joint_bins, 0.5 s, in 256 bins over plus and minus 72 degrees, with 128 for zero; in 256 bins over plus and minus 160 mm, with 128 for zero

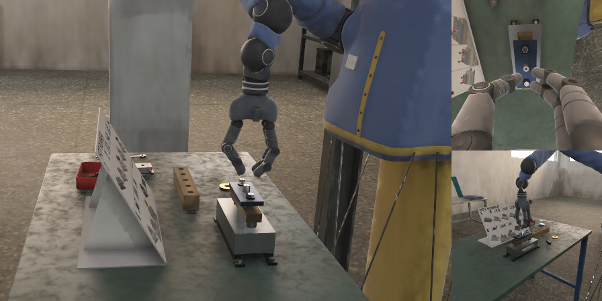R joints 118 -5 -114 101 -60 23 33, 626 240 196, 0 0 -100, -96 29 0, 16, tips 0 -20 176, 15 19 178, -15 18 178. Torso joints 725. Base. Camera 1184 1355 604, -39 -88 -29, -92 39 5

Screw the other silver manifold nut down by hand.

138 126 116 133 146 132 39 27 128 128 128 128 128 128 128 128 128 128 128 128 128
